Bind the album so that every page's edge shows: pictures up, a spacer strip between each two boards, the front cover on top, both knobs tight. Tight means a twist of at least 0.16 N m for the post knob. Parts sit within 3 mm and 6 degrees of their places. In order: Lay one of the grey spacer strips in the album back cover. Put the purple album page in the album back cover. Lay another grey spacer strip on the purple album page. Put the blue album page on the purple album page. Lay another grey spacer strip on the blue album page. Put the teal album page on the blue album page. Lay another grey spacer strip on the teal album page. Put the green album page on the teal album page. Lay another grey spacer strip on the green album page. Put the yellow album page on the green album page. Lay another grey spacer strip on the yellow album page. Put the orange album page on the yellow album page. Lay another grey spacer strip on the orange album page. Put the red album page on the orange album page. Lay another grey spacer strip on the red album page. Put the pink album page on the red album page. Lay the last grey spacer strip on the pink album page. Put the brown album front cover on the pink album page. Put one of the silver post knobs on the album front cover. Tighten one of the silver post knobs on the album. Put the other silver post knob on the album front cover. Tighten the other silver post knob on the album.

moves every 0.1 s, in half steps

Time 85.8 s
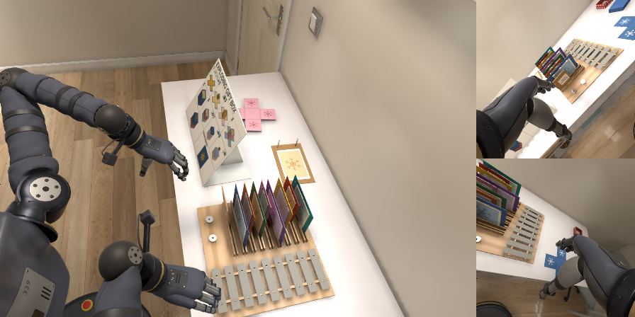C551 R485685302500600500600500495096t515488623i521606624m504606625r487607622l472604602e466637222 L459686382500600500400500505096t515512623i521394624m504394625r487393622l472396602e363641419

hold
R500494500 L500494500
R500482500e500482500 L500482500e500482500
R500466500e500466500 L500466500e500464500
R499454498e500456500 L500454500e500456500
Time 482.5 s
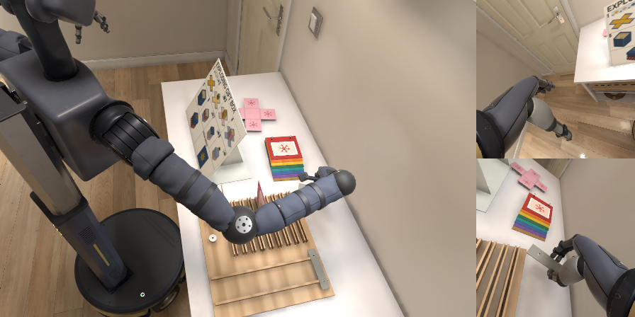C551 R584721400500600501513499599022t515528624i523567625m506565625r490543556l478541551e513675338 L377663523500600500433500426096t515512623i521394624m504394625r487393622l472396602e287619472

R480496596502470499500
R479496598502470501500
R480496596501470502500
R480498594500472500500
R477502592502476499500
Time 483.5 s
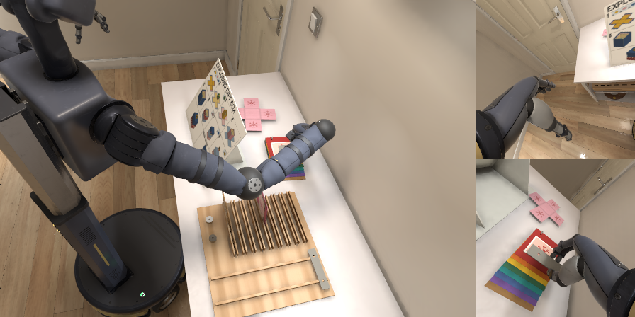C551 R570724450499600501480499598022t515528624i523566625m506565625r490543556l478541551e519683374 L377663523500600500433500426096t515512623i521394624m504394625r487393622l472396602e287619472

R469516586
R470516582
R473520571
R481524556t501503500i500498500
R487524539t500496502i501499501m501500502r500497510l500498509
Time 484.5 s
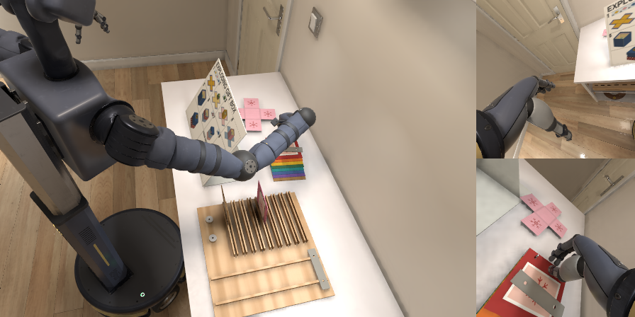C551 R562734472499600502480498598004t515537625i524557626m507554626r490540566l478539559e516686392 L377663523500600500433500426096t515512623i521394624m504394625r487393622l472396602e287619472

Rt500506500i500494500m500495500
R500500500i500495500m500499500
Rt501506499i499497499m500497499r500500499l501500499
Rt501510497i499495498m499495498r500500497l501500497
Ri499496498
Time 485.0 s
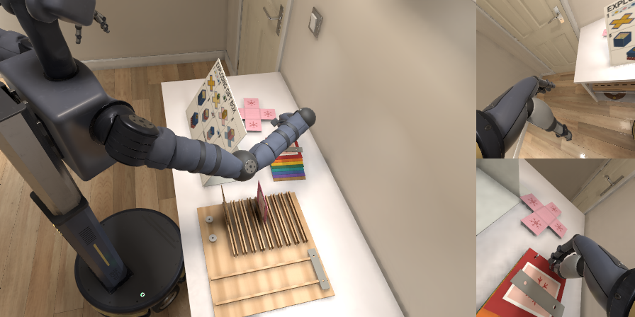C551 R562734472500600502480498598000t515543624i524552625m506551625r490540564l479539558e516686392 L377663523500600500433500426096t515512623i521394624m504394625r487393622l472396602e287619472

Rt501508497r500500497l501500497
Rm500496498r500500497l500500498
Rr500500497l500500498
Rr500500497l500500498
Rr500500497l500501498
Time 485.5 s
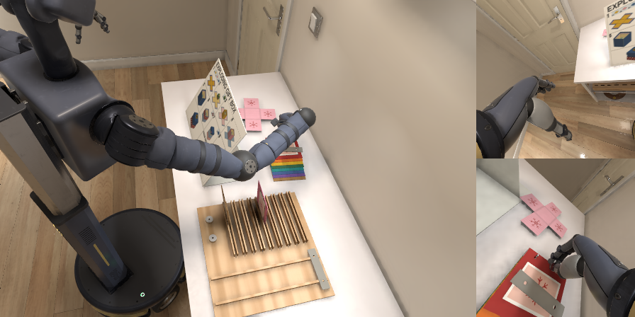C551 R562734472500600502480498598000t515543624i524551625m506550625r490540560l479540554e516686392 L377663523500600500433500426096t515512623i521394624m504394625r487393622l472396602e287619472

Rl500501498
R501498498r500501498l500501498
R502494493500502500500l500501498
R504488486500504500500r500501499e508496479
R505480475498506501500r499501499l500501499
R510478464498512501500
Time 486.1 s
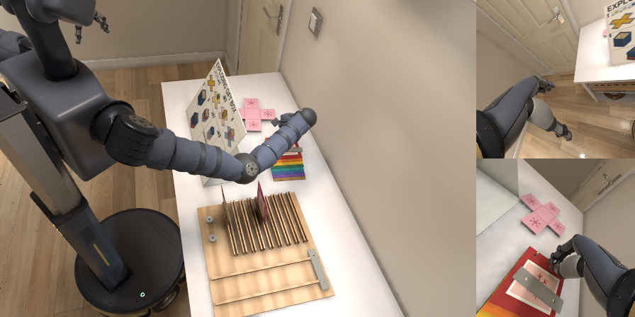C551 R563731469500600501483499598000t515543624i524551625m506550625r490541557l478541551e517685388 L377663523500600500433500426096t515512623i521394624m504394625r487393622l472396602e287619472

R514482454500516500500r500501499
R515488454500518500500r500502499
R513490461498518501500
R510496470498514501500
R505498482500508500500
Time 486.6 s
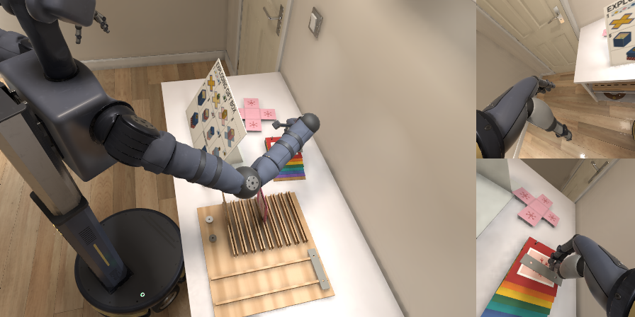C551 R567728459500600500498500600000t515543624i524551625m506550625r490543556l478542551e517687377 L377663523500600500433500426096t515512623i521394624m504394625r487393622l472396602e287619472

R503498491500504500500
hold
hold
hold
Rt500506498i499500500
Rt500493501i501513503m499491490
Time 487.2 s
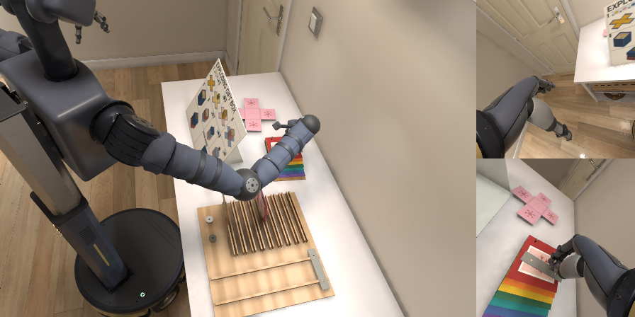C551 R567728457500600500499500600000t515543624i523552625m506550625r490543556l478542551e517687376 L377663523500600500433500426096t515512623i521394624m504394625r487393622l472396602e287619472

Rt500476504i498531504m498486474r500499502l501499501
Rt498459502i496541501m499490459r500498506l500499501
Rt499460499i492539496m500500462r500498508l501498504
Rt501470496i494525495m502505479l501498507
Rt501482496i496512496r500499505l500499506
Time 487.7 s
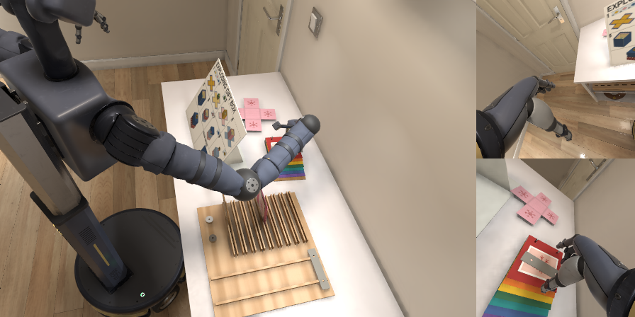C551 R567728458500600500499500600063t515495625i517604625m506541577r490541564l479539557e517687376 L377663523500600500433500426096t515512623i521394624m504394625r487393622l472396602e287619472

Rm501502497r500500502
Rm500502497r500500501l500500502
hold
R499502498t500508501i499493500
R499506498t500511501i499489500
R501510498t500513501
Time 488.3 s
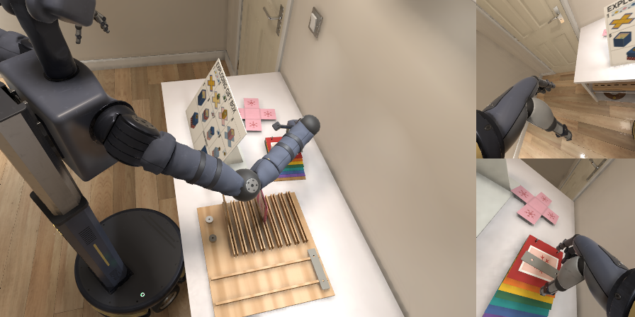C551 R567729457500600500499500600059t515495624i515594626m506543574r490540566l479539560e517687375 L377663523500600500433500426096t515512623i521394624m504394625r487393622l472396602e287619472

R499514498t500510497i500490490
R500514500t500511490i501488483
R500514500t500513483i501490484
R500512500i501491491
R498512501t501510491i501497497
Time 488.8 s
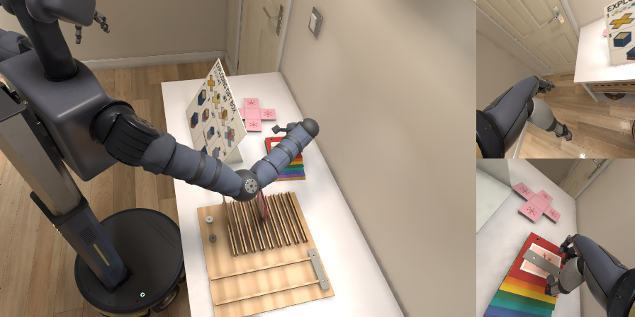C551 R567732457500600500499500600031t516515610i516577608m506543574r490540566l479539560e517688376 L377663523500600500433500426096t515512623i521394624m504394625r487393622l472396602e287619472

R500508500t500504497i500496500
R500504500t500503499i500498500
hold
Rt501506499i501495498m500500498r500500498l500500498
Rt500500499i500498500m501500500r500500501l501500500
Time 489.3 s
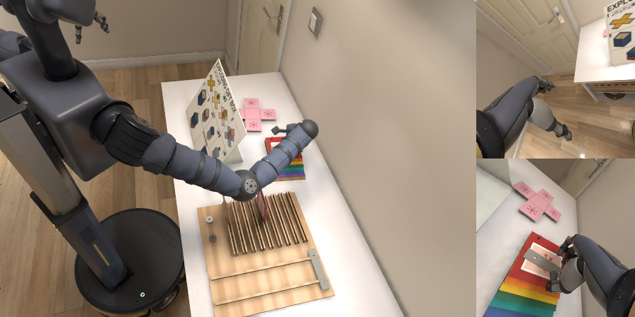C551 R567733457500600500499500600020t516522606i517570607m506544573r490540565l479539559e516688376 L377663523500600500433500426096t515512623i521394624m504394625r487393622l472396602e287619472

Rt501504499i501495499m500500498r500500499l500500499
Rt500499500i500502501m500500501r500500501l500500501
hold
hold
R500504500
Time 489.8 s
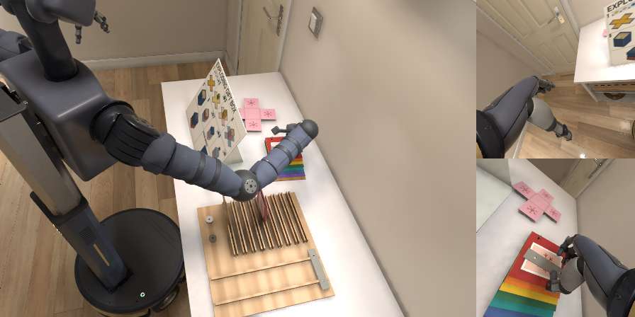C551 R567733457500600500499500600021t516522606i517572608m506543574r490540566l479539559e516688376 L377663523500600500433500426096t515512623i521394624m504394625r487393622l472396602e287619472

R500510500
R500514500
R500514500
R501514502
R501516502
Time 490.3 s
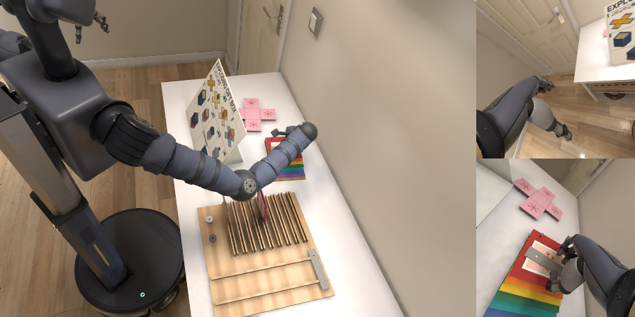C551 R567737457500600500499500600021t516522606i517572608m506543574r490540566l479539559e516689377 L377663523500600500433500426096t515512623i521394624m504394625r487393622l472396602e287619472

R501516502
R501514502
R501512502
R500510500
hold
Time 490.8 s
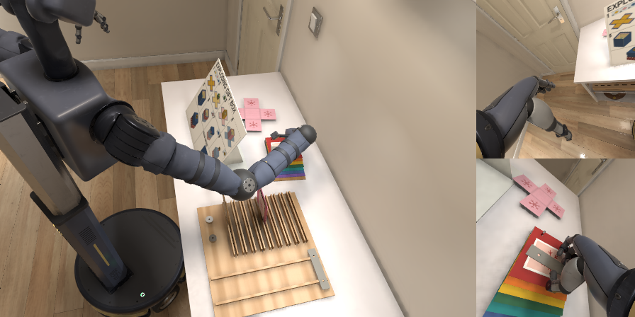C551 R567740458500600500499500600021t516522606i517572608m506543574r490540566l479539559e515690378 L377663523500600500433500426096t515512623i521394624m504394625r487393622l472396602e287619472

hold
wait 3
R500502500
R500506500
R500506500
R500506500
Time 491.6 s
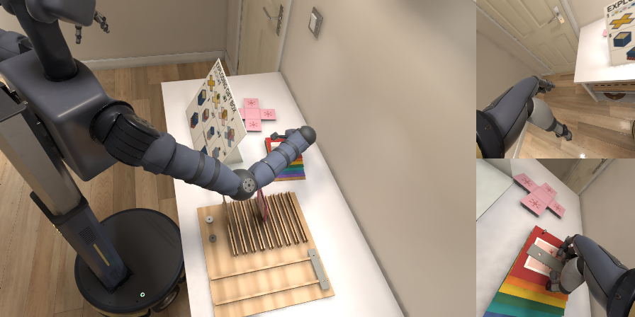C551 R567741458500600500499500600021t516522606i517572608m506543574r490540566l479539559e515690378 L377663523500600500433500426096t515512623i521394624m504394625r487393622l472396602e287619472

R500504500
R500504500
Ri499501500
R500504500
hold
Ri499501501
R499504498
Rt500500501i499502502
hold
Rt500504500i500497501
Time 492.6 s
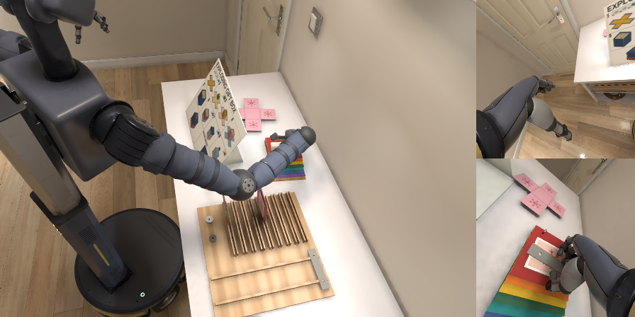C551 R567742458500600501499499600021t516522607i517572607m506543574r490540566l479539559e515691378 L377663523500600500433500426096t515512623i521394624m504394625r487393622l472396602e287619472

Rt501505500i501496501
R500506500i501495500
Ri501495500
Ri500495500
Rt500501500i500496500
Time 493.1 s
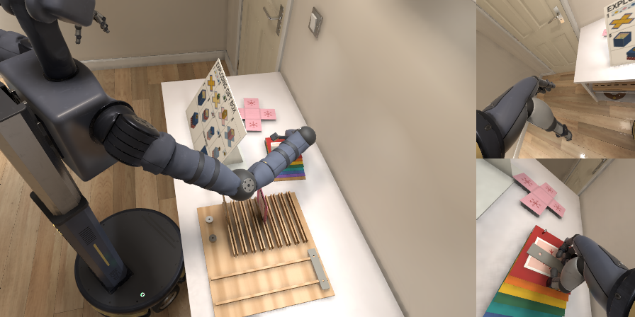C551 R567742458500600500499500600013t517527606i518565607m506543574r490540566l479539559e515691378 L377663523500600500433500426096t515512623i521394624m504394625r487393622l472396602e287619472

Rt500502500i500496501
Rt500503500i500496501
Rt500501500i500499500
Rt500503499i500498499m500500498r500500498l500500499
Ri501497498m500500497r500500497l501500497
R500504500m500500497
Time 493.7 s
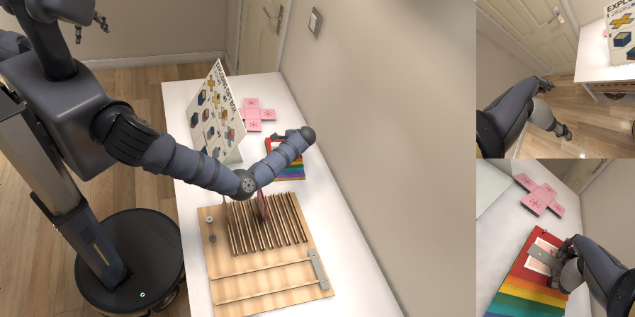C551 R567742458500600500499500600011t517528607i518565607m506544572r490540564l479539558e515691378 L377663523500600500433500426096t515512623i521394624m504394625r487393622l472396602e287619472

R500498500m500500497r500500497l501500497
R500490500m500500497r500500497
R500482500m500500497l500500498
R500478500t500502498m500500497r500500497l500500498
R499480498
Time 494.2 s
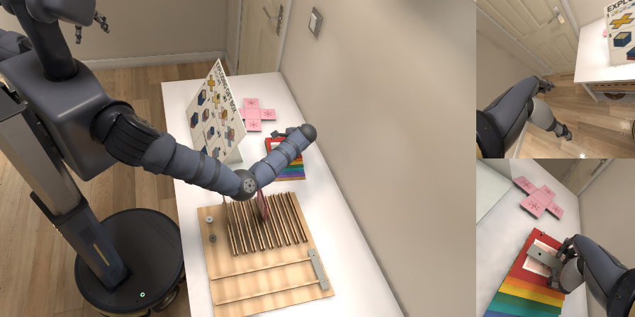C551 R567738458500600500499500600011t517528607i518565608m506544567r490540560l479539554e515690377 L377663523500600500433500426096t515512623i521394624m504394625r487393622l472396602e287619472

R499482498m500500497r500501498l500501498
R500488500
hold
R500500500m500501499r499501499l500501499
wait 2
R498500507
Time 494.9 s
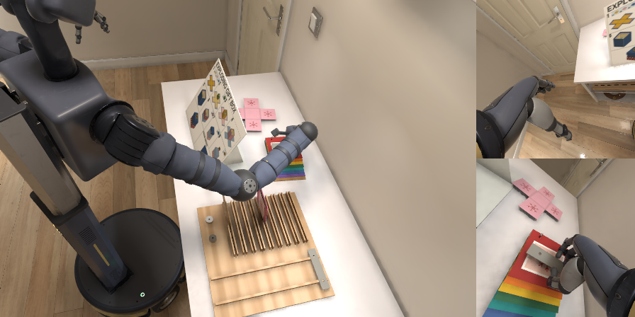C551 R567736457500600500499500600012t517528607i518565608m506545564r490542558l478541552e516689377 L377663523500600500433500426096t515512623i521394624m504394625r487393622l472396602e287619472

R498500513500498500500
R496500520500494500500
R493500525499492502500
R490500530499492502500
R491500532501492502500
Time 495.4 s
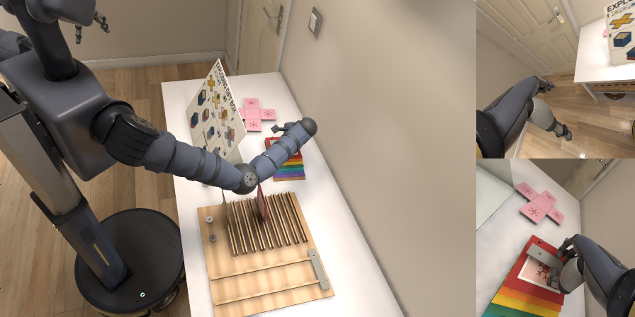C551 R566736463498600500494500600012t517528607i518565608m506545564r490542557l478541552e516688383 L377663523500600500433500426096t515512623i521394624m504394625r487393622l472396602e287619472

R490500530501492502500
R492500529501494502500
R494502523500496500500
R495502518500496500500
R495504512
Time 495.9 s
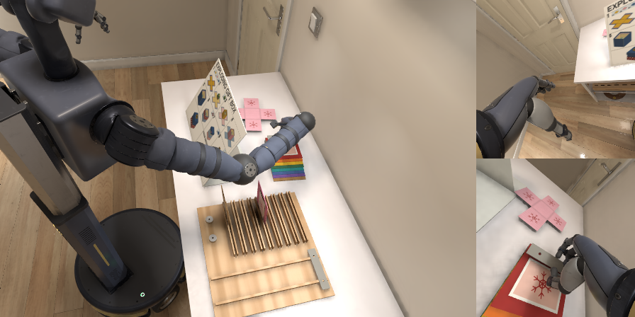C551 R564737470497600500489500599012t517528606i518565608m506545564r490542557l478541552e516687390 L377663523500600500433500426096t515512623i521394624m504394625r487393622l472396602e287619472

R497504511
R498502509
R498502509
hold
R499500502
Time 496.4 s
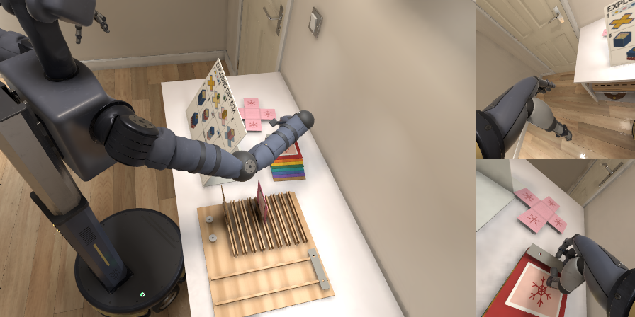C551 R563738472497600500489500599012t517528606i518565608m506545564r490542557l478541552e515687393 L377663523500600500433500426096t515512623i521394624m504394625r487393622l472396602e287619472

hold
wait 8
R500502500
R500504500
R500504500
R500504500
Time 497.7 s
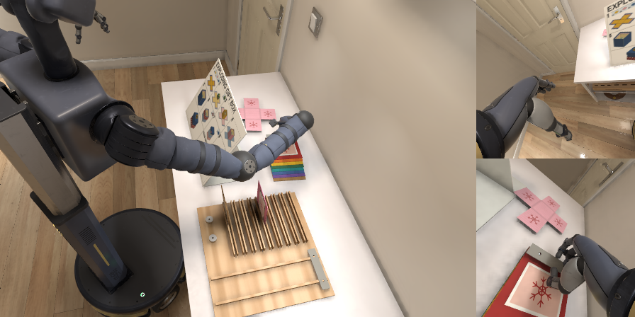C551 R563738472497600500489500599012t517528606i518565608m506545564r490542557l478541552e515687393 L377663523500600500433500426096t515512623i521394624m504394625r487393622l472396602e287619472

R500506500
R500506500
R500504500
R498504501
R498506501
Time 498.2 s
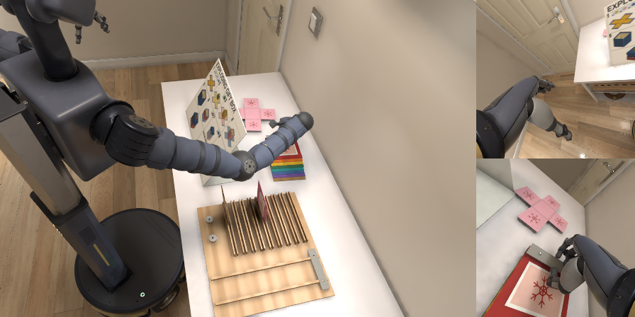C551 R563740472497600500489500599012t517528606i518565608m506545564r490542557l478541552e515687393 L377663523500600500433500426096t515512623i521394624m504394625r487393622l472396602e287619472

R499506498
R499504498
hold
R500500500
hold
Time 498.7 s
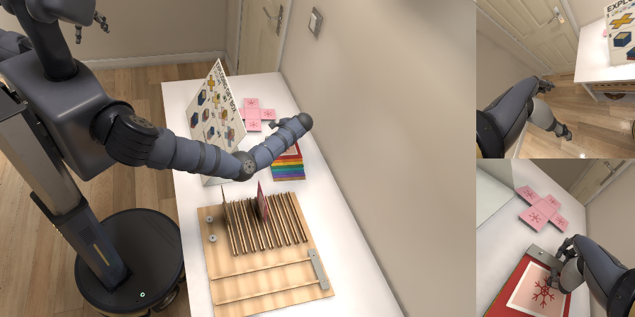C551 R563740472497600500489500599012t517528606i518565608m506545564r490542557l478541552e515688393 L377663523500600500433500426096t515512623i521394624m504394625r487393622l472396602e287619472

hold
R500500500
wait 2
Rt500501499i500498499
R500500500t501500500i500499500
Rt500498500i500502500
Rt500496501i500503500
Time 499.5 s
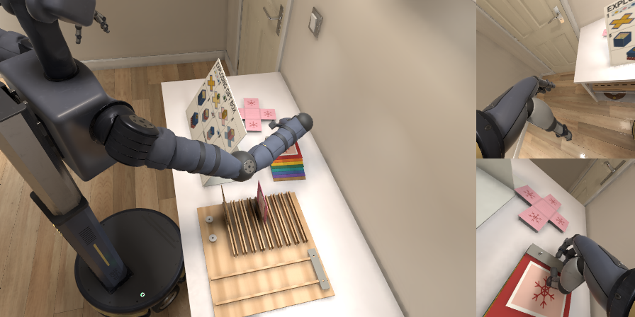C551 R563741472497600500489500599012t518528606i518565608m506545564r490542557l478541552e515688393 L377663523500600500433500426096t515512623i521394624m504394625r487393622l472396602e287619472

Rt499495500i499506500m500500501r500500501l500500501
Rt499495500i499506500m500499505r500500503l500499504
Rm500500506r500499504
Rm500500506l500499502
Rm500500505r500500502l500500502
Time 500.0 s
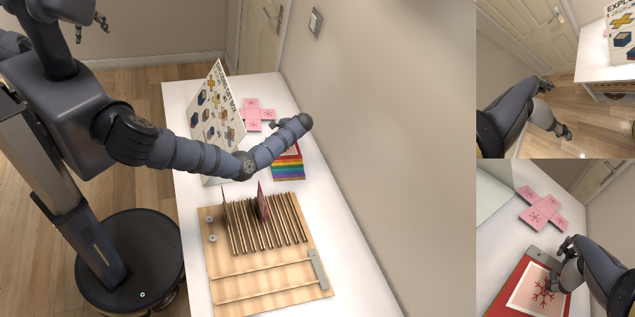C551 R563741472497600500489500599022t517521607i517572608m506544570r490541561l478540556e515688393 L377663523500600500433500426096t515512623i521394624m504394625r487393622l472396602e287619472

Rm500499504r500500502
hold
Rm500500501r500500502l501500502
R500496500r500500502
R500490500r500500502
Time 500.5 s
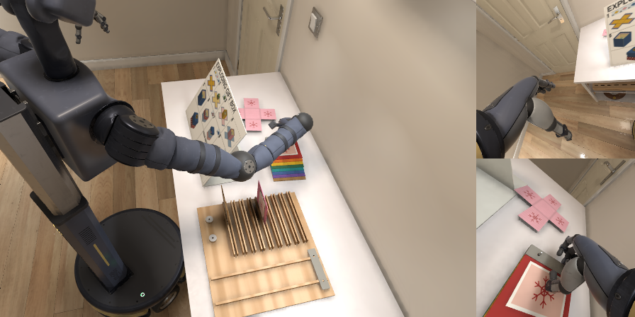C551 R563740472497600500489500599022t517521607i517572608m506543574r490541565l479540558e515688393 L377663523500600500433500426096t515512623i521394624m504394625r487393622l472396602e287619472

R501476502l500499501
R501462502r500499501
R500454500
R499454498r500500501
R499460498
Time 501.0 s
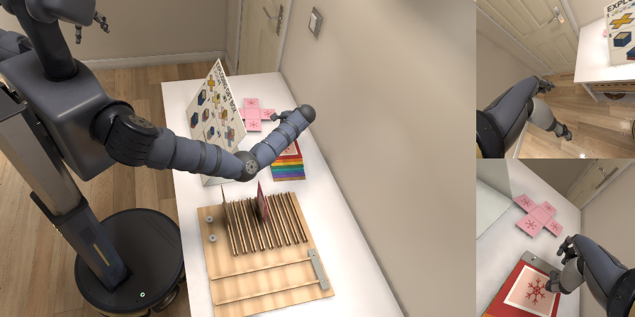C551 R563730472498600500489500599022t517521607i517572608m506543574r490540566l478539559e517685391 L377663523500600500433500426096t515512623i521394624m504394625r487393622l472396602e287619472

R500472500
R500486500
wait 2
R500500500
hold
Rt500500501i500501502m500500501
Rt501495508i500508510m499501512
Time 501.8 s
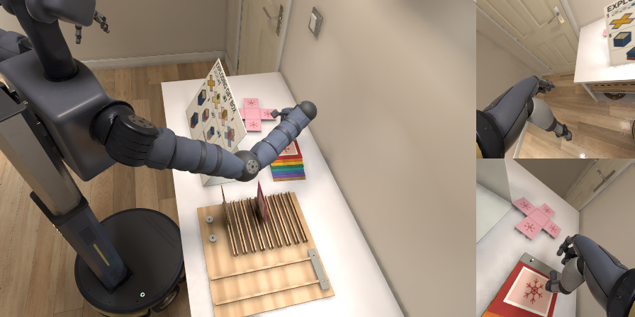C551 R563727472497600500489500599022t517521607i517573608m506544574r490540566l478539559e517684391 L377663523500600500433500426096t515512623i521394624m504394625r487393622l472396602e287619472

Rt501484516i501520517m499513534
Rt501473515i504526514m499544547
Rt498473507i506522505m501557536
Rt499484501i503512499m501547515
Rt498494500i503505499m501525502
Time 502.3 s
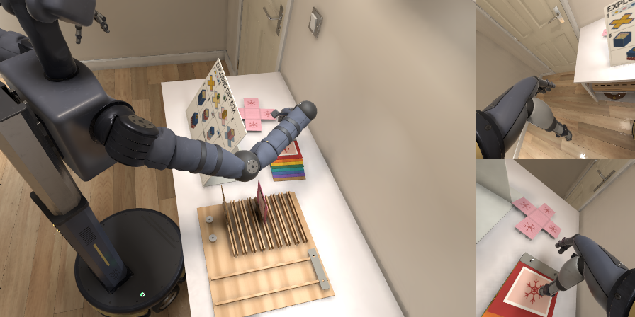C551 R563727472497600500489500599095t517491623i522604625m506597626r490540566l478539559e517684391 L377663523500600500433500426096t515512623i521394624m504394625r487393622l472396602e287619472

Rt499497500
hold
hold
R502498493501500502500t499508501i500489501m500492500
R506494486501502504500t499516501m500488500
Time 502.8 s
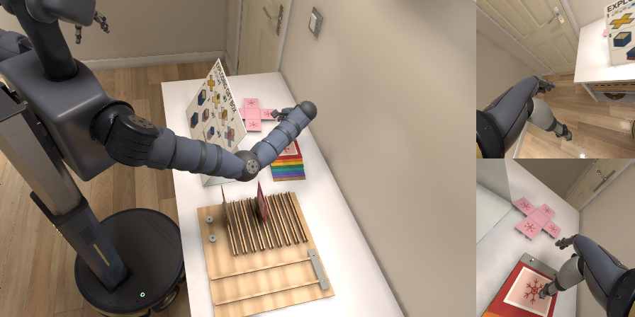C551 R563727472497600500489500599096t515490623i523603625m506604626r490540566l478539559e517684391 L377663523500600500433500426096t515512623i521394624m504394625r487393622l472396602e287619472

R509488474504506507500t500515501i500487500m500489500
R511482461510510512500t500512500i501489500m500489500
R516478447513512515500t500513500i501488500m500488500
R521474436514514519500t500514500i500488500m500488500
R524472426514516521500t500512500i500488500m500488500
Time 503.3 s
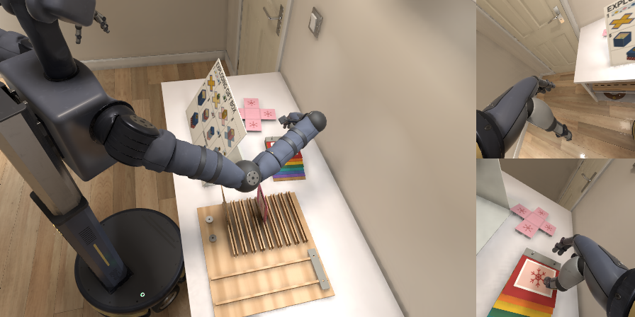C551 R566722461486599509498490600055t515513625i524582625m506584626r490540566l478539559e518685381 L377663523500600500433500426096t515512623i521394624m504394625r487393622l472396602e287619472

R525470424515518523500t500510500i500488500m500488500e502496437
R523468422517520522500t500509500i500488500m500487500
R522468420517520522500t500509500i500488500m500487500
R520468421518518524500t500509500i500494500m500494500
R518470422518518524500t500504500i500496500m500494500
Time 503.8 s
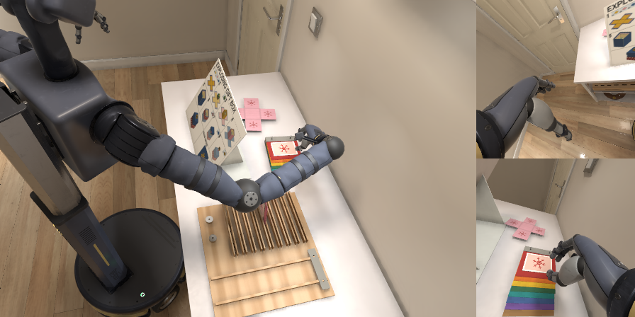C551 R572713441470591528519477595022t515528625i524564626m506566626r490540566l478539559e517685364 L377663523500600500433500426096t515512623i521394624m504394625r487393622l472396602e287619472

R510474422517518522500m500499500
R502478422515518523500t500503499i499496499m500496499r500500499
R495482426515518523500t500502500i500499500m500498500
R492486429517518522500t500504499i500498499m500497499
R488488431518518524500t500500501i500501500m501500500
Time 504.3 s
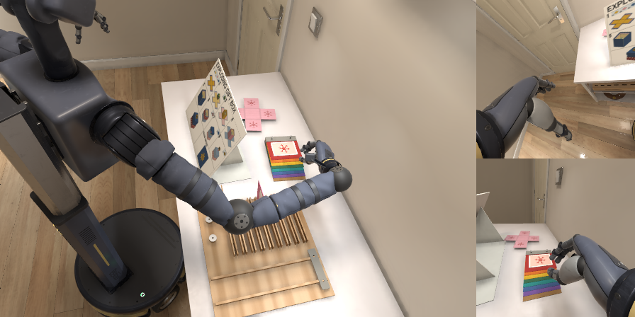C551 R572707421459578548540468586015t515532624i524561625m506562625r490540566l478539559e511687348 L377663523500600500433500426096t515512623i521394624m504394625r487393622l472396602e287619472

R488488433518518524500t500499500r500500501
R488488433517518522500t500499500m500501500
R488488431517518522500
R488490431518518524500
R486490433518516524500e461510459
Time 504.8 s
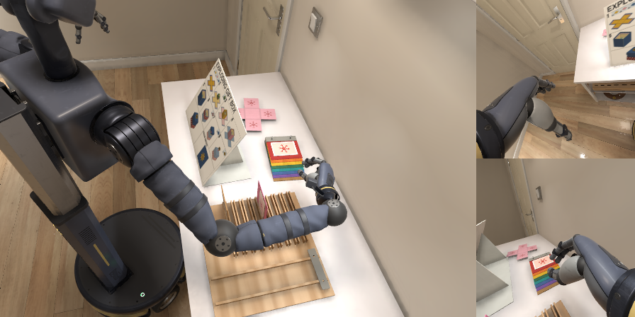C551 R568703404455559567561466571016t515532624i523562625m506562625r490540566l478539559e501691335 L377663523500600500433500426096t515512623i521394624m504394625r487393622l472396602e287619472

R486490433515516523500
R486488431515518523500
R484486432517518522500
R482488432517518522500
R478492433517518522500
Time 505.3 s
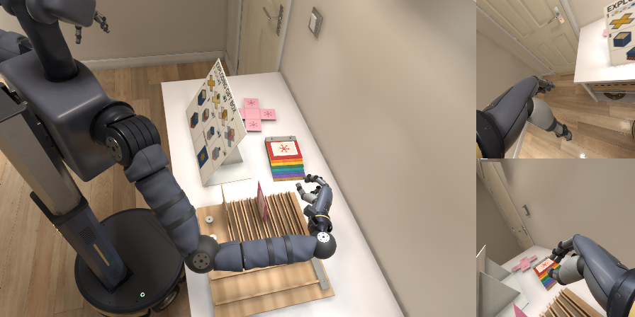C551 R564698386458539582579471554016t515532624i523562625m506562625r490540566l478539559e489694326 L377663523500600500433500426096t515512623i521394624m504394625r487393622l472396602e287619472

R473500437518518524500
R463512444518518524500
R454522449517516522500e425526485
R445532454517518522500
R439540456519518522500
